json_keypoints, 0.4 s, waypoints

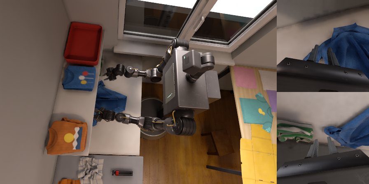R 579 -216 83, 64 5 -77, -34 91 -22, 30. L 639 121 75, 70 -17 -70, -43 -88 -22, 30. Base. Camera 443 387 1434, -12 -34 -93, -99 -4 14
{"right": {"points": [502.6, -222.3, 175.4, 587.7, -238.8, 88.6, 570.5, -193.1, 77.6]}, "left": {"points": [555.0, 141.7, 158.7, 627.7, 99.2, 69.6, 649.4, 143.2, 80.5]}, "base": [0.0, 0.0, 0.000]}

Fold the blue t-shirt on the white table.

{"right": {"points": [504.9, -221.7, 174.6, 591.3, -241.9, 88.7, 571.4, -188.8, 75.8]}, "left": {"points": [555.3, 144.1, 158.6, 627.5, 101.5, 68.7, 649.4, 148.6, 79.7]}, "base": [0.2, 0.0, 0.000]}
